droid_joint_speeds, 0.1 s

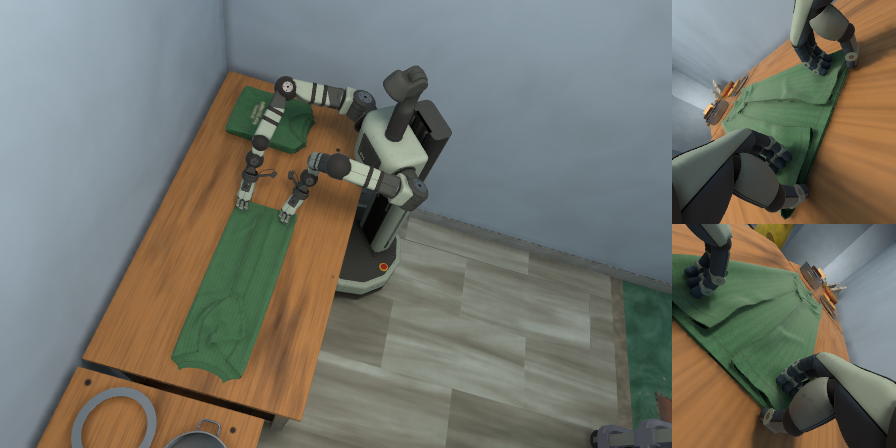R joints 103 30 50 88 21 -4 -75, 573 -106 15, 1 0 -100, 67 74 0, 32, tips 12 17 105, 18 62 105, 4 62 105, -10 63 102. L joints 117 -22 48 102 68 5 58, 442 -2 15, 1 2 -100, -87 -49 -2, 33, tips 13 -17 105, 18 -62 105, 3 -62 105, -10 -63 102. Torso joints 684. Base. Camera 890 818 1693, -32 -37 -87, -90 41 16

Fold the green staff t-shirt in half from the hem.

[0.00, 0.00, 0.00, 0.00, 0.00, 0.00, 0.00, 0.65, -0.002, 0.040, -0.002, 0.004, -0.031, 0.005, 0.001, -0.036, 0.002, 0.000, -0.042, 0.000, 0.00, 0.00, 0.00, 0.00, 0.00, 0.00, 0.00, 0.66, -0.001, -0.043, 0.000, 0.000, 0.045, -0.002, 0.000, 0.033, -0.004, 0.000, 0.032, 0.000, 0.000, 0.000, 0.000, 0.00]
